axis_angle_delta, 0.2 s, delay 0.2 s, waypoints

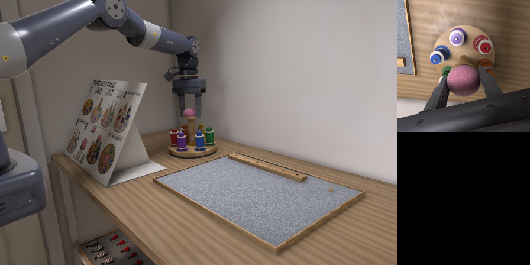R 722 86 134, 0 0 -100, -21 98 0, 52. Base. Camera -19 -650 333, 70 67 -25, 68 -73 -5

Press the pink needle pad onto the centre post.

position: 0.1 0.0 0.0; rotation: -0.97 0.22 0.06 0.2; gripper: 7.5
base: -0.1 0.1 0.0
